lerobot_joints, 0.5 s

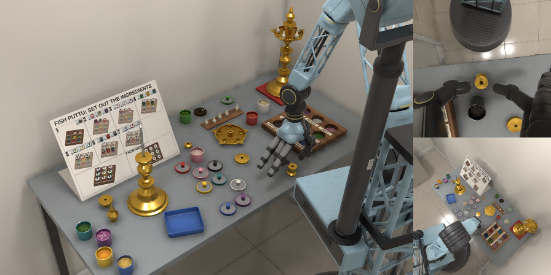R joints 3 26 20 140 -18 25 -67, 410 101 66, -16 -2 -99, -18 98 1, 41, tips 0 -33 158, 30 123 159, 0 31 160, -30 124 157. Torso joints 459. Base. Camera -792 842 1284, 74 -25 -63, -32 -95 0
{"j1.pos": 3.0, "j2.pos": 26.3, "j3.pos": 20.2, "j4.pos": 140.3, "j5.pos": -17.9, "j6.pos": 25.4, "j7.pos": -67.5, "grip.pos": 27, "thumb_x.pos": 0.0, "thumb_y.pos": -33.4, "thumb_z.pos": 157.8, "index_x.pos": 30.3, "index_y.pos": 122.7, "index_z.pos": 158.9, "middle_x.pos": 0.0, "middle_y.pos": 30.9, "middle_z.pos": 160.1, "ring_x.pos": -30.3, "ring_y.pos": 124.4, "ring_z.pos": 157.2, "t1.pos": 459.1, "forward.pos": 0.0, "left.pos": 0.0, "turn_left.pos": 0.0}

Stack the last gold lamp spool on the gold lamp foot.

{"j1.pos": -0.3, "j2.pos": 31.4, "j3.pos": 16.3, "j4.pos": 139.8, "j5.pos": -21.3, "j6.pos": 20.6, "j7.pos": -64.6, "grip.pos": 27, "thumb_x.pos": 0.0, "thumb_y.pos": -32.5, "thumb_z.pos": 157.7, "index_x.pos": 30.3, "index_y.pos": 125.1, "index_z.pos": 157.1, "middle_x.pos": 0.0, "middle_y.pos": 30.0, "middle_z.pos": 160.1, "ring_x.pos": -30.3, "ring_y.pos": 124.7, "ring_z.pos": 157.5, "t1.pos": 459.1, "forward.pos": 0.1, "left.pos": 0.0, "turn_left.pos": 0.0}
